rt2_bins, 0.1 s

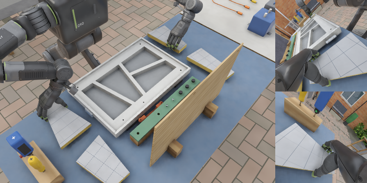R 292 -378 43, 0 0 -100, -6 -100 0, 84, tips 15 -5 125, 21 95 125, 4 93 125, -12 90 121, -27 88 109. L 374 368 42, 0 0 -100, 0 100 0, 87, tips 16 6 124, 21 -95 125, 4 -95 125, -13 -94 121, -28 -92 108. Base. Camera 925 -498 904, -42 43 -80, 71 70 0

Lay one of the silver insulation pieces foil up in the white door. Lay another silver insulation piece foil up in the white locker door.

0 128 128 130 128 128 128 76 128 128 128 128 128 128 128 128 128 128 128 128 128 128 128 128 128 128 128 128 128 66 128 128 128 128 130 128 128 129 128 128 128 128 128 129 128 128 128 128
